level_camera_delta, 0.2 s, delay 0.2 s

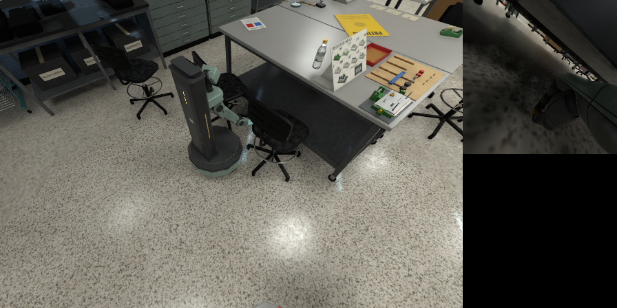R 429 1801 1679, 20 97 11, 86 -23 46, 0, tips 19 43 149, 23 63 151, 8 54 76, -13 52 68. Base. Camera 1841, -2 83 56, 100 3 0

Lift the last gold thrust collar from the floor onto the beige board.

R477491495t502513496i502488496m500500500r500501500
